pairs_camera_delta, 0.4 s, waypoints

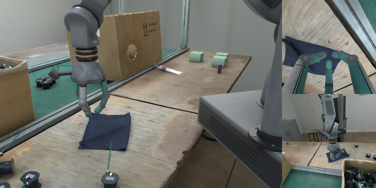R -145 46 751, 0 93 36, 20 -35 92, 18, tips 0 -17 147, 15 9 147, -15 9 147. Camera 1115, 0 -93 -36

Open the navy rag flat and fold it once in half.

position x=-1 y=+3 z=+23 rotation rx=+0.2 ry=-0.2 rz=+0.0 grip=-1 thumb thumb_x=+0 thumb_y=-1 thumb_z=+0 index index_x=+0 index_y=+0 index_z=+0 middle middle_x=+1 middle_y=-1 middle_z=+0
